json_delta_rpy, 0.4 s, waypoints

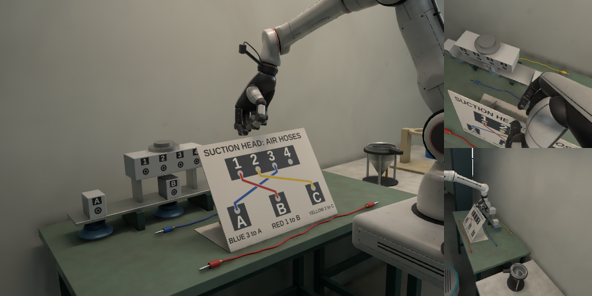R 594 181 277, -50 30 -81, 86 8 -50, 15, tips 24 40 155, 24 92 157, 9 62 106, -14 57 94, -30 56 85. Base. Camera -403 825 490, 86 -47 -21, -48 -87 -4

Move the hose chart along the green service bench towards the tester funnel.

{"arm": {"position": {"x": -17.4, "y": -7.7, "z": -30.5}, "rotation": {"roll": -0.4, "pitch": 0.1, "yaw": -0.8}, "thumb": {"thumb_x": 0.1, "thumb_y": 0.1, "thumb_z": 0.0}, "index": {"index_x": -0.4, "index_y": 0.0, "index_z": -0.1}, "middle": {"middle_x": -0.1, "middle_y": 0.1, "middle_z": 0.5}, "ring": {"ring_x": -0.1, "ring_y": 0.8, "ring_z": -0.3}, "little": {"little_x": 0.4, "little_y": 0.0, "little_z": 0.1}}}
